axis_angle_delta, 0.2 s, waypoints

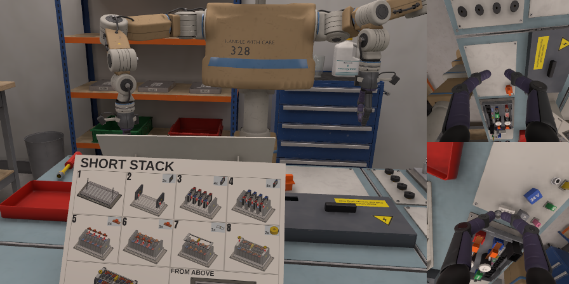R 395 -406 86, 0 0 -100, -91 -42 0, 8, tips 0 -12 146, 0 12 146. L 348 331 226, 0 0 -100, 100 0 0, 24, tips 0 20 146, 0 -20 146. Base. Camera 1551 25 537, -94 -12 -32, -13 99 1

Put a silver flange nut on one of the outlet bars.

right position: -0.1 6.2 0.1; rotation: 0.01 0.02 1.00 3.5; gripper: 0.0; thumb: 0.0 0.8 -0.3; index: 0.0 -1.1 -0.5
left position: 0.0 0.0 0.0; rotation: -0.63 -0.78 0.01 0.1; gripper: 2.4; thumb: 0.0 0.0 0.0; index: 0.0 0.0 0.0
